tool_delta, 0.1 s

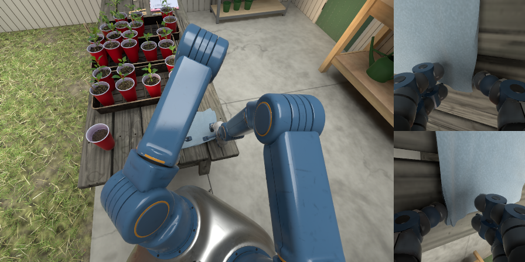R 97 739 436, -14 88 45, -26 -47 84, 31, tips 0 -27 116, 15 27 117, -15 27 117. L -121 739 370, -14 96 26, 28 29 -92, 32, tips 0 28 116, 16 -27 118, -16 -26 118. Camera 1521, 0 85 52, 100 0 0

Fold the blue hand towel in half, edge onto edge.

R500499500500500500506t500495500i500501501m500501501 L500500500500500500502t500500500i500499500m500499500
